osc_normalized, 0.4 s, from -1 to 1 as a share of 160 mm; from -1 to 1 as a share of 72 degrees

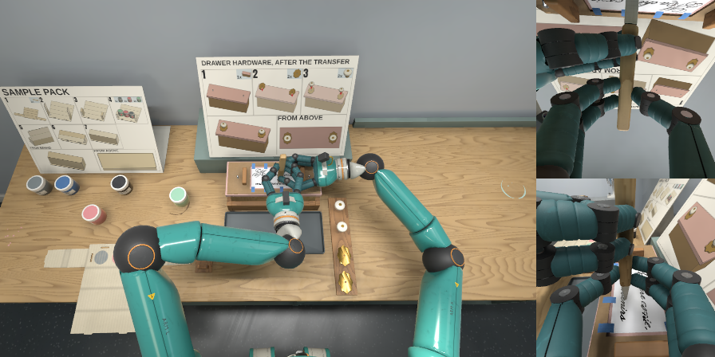R 619 39 176, 0 98 -20, 100 0 0, 8, tips 0 -13 144, 12 12 145, -12 11 145. L 613 43 228, 98 4 -20, -3 100 2, 10, tips 0 14 145, 12 -13 146, -12 -13 146. Base. Camera 248 78 956, 42 0 -91, 0 -100 0

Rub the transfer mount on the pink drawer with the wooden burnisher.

[-0.015, -0.019, 0.006, 0.000, 0.000, 0.000, 1.00, 0.000, 0.000, 0.000, 0.000, 0.000, 0.000, 0.000, 0.000, 0.000, -0.019, -0.031, 0.007, 0.000, 0.000, 0.000, 1.00, 0.000, 0.000, 0.000, 0.000, 0.000, 0.000, 0.000, 0.000, 0.000, 0.000, 0.000, 0.000]
